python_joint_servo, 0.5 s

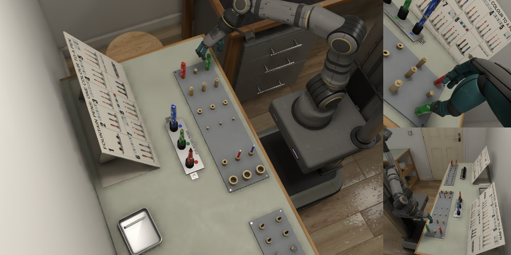R joints 2 -2 -51 108 35 56 -70, 365 -255 973, 1 1 -100, 100 1 1, 37, tips 12 14 105, 17 64 106, 3 64 105. Torso joints 432. Base. Camera 776 476 2148, -19 -39 -90, -92 38 3
arm.servo_j([0.043, -0.030, -0.883, 1.876, 0.619, 0.972, -1.214])
arm.gripper.move(0.037)
arm.move_thumb(0.012, 0.014, 0.105)
arm.move_index(0.017, 0.064, 0.106)
arm.move_middle(0.003, 0.064, 0.105)
torso.move(0.432)
base.move(0.000, 0.000, 0.000)

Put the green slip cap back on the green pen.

arm.servo_j([0.127, 0.151, -0.910, 1.952, 0.881, 0.930, -1.510])
arm.move_thumb(0.013, 0.014, 0.105)
